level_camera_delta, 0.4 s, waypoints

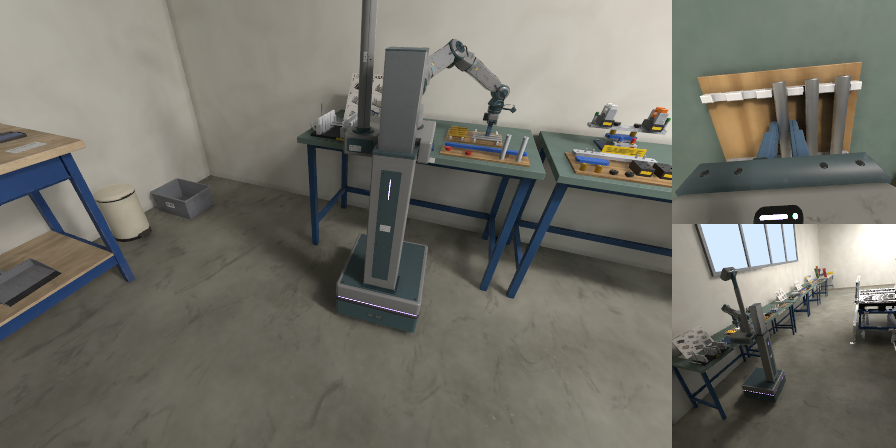R 841 540 1662, 0 100 0, -39 0 -92, 15. Base. Camera 569, 0 57 82, 100 0 0

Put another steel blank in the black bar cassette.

R500460500501501500485 B500500500
